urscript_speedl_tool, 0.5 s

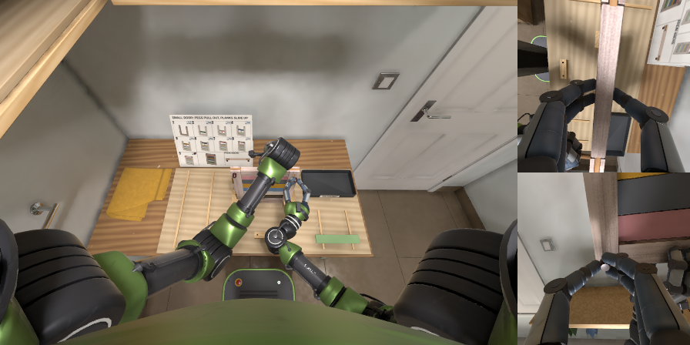R 142 720 366, 6 0 100, -100 0 6, 2, tips 0 -12 145, 12 6 146, -12 9 147. L 24 715 413, -20 98 0, 1 0 100, 17, tips 0 17 145, 12 -17 146, -12 -17 146. Base. Head 0 60. Camera 1042, 0 87 49, 100 0 0

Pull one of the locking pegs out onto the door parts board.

speedl(in_tool([0.030, 0.006, -0.058, 0.00, 0.22, -0.08]), a=5) # right
rq_move(255) # right
set_thumb([0.000, 0.000, 0.000]) # right
set_index([0.000, 0.000, 0.000]) # right
set_middle([0.000, 0.000, 0.000]) # right
speedl(in_tool([0.000, 0.000, 0.000, 0.00, 0.00, 0.00]), a=5) # left
rq_move(252) # left
set_thumb([0.000, 0.002, 0.001]) # left
set_index([0.000, -0.002, 0.000]) # left
set_middle([0.000, -0.002, 0.002]) # left
set_base([0.000, 0.000, 0.000])
set_head([0.00, 0.00])
